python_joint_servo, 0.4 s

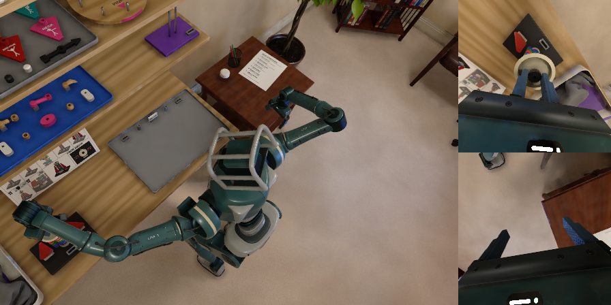R joints 43 137 -68 126 111 -61 90, 169 -518 74, 0 0 -100, 99 -17 0, 110. L joints 127 67 -109 49 -89 110 -165, 420 623 232, 0 0 -100, -57 82 0, 27. Torso joints 224. Base. Camera -148 539 1553, 21 -43 -88, -74 -66 15
right.servo_j([0.758, 2.391, -1.189, 2.198, 1.932, -1.071, 1.574])
right.gripper.move(0.110)
left.servo_j([2.210, 1.172, -1.906, 0.858, -1.561, 1.926, -2.888])
left.gripper.move(0.027)
torso.move(0.224)
base.move(0.000, 0.000, 0.000)

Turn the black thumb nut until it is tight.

left.servo_j([2.210, 1.170, -1.905, 0.855, -1.562, 1.927, -2.886])
left.gripper.move(0.042)
